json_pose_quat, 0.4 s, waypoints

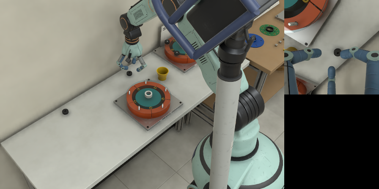R 525 -144 905, -1 0 -100, 100 -3 -1, 44, tips 0 -33 135, 25 14 133, -25 14 132. Base. Camera -211 755 1932, 42 -55 -72, -79 -61 1
{"arm": {"position": [0.525, -0.144, 0.905], "rotation": [0.004, -0.718, -0.696, 0.002], "gripper": 0.044, "thumb": [0.000, -0.033, 0.135], "index": [0.025, 0.014, 0.133], "middle": [-0.025, 0.014, 0.132]}, "base": [0.000, 0.000, 0.000]}

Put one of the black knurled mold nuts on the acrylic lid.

{"arm": {"position": [0.548, -0.155, 0.880], "rotation": [-0.001, -0.756, -0.654, -0.001], "gripper": 0.041, "thumb": [0.000, -0.031, 0.133], "index": [0.023, 0.013, 0.133], "middle": [-0.023, 0.013, 0.132]}}
